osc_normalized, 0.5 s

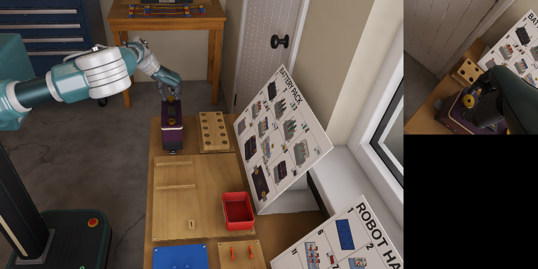R 519 196 122, 0 0 -100, 99 14 0, 16, tips 15 26 125, 15 69 126, 7 45 70, -10 42 62, -22 41 56. Camera 563 -749 758, 6 75 -65, 100 -6 2

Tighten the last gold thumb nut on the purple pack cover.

[-0.001, 0.001, -0.002, 0.000, 0.000, 0.000, 1.00, -0.050, 0.088, -0.006, 0.048, -0.089, -0.013, 0.000, 0.000, 0.000, 0.000, 0.000, 0.000, 0.000, 0.000, 0.000]
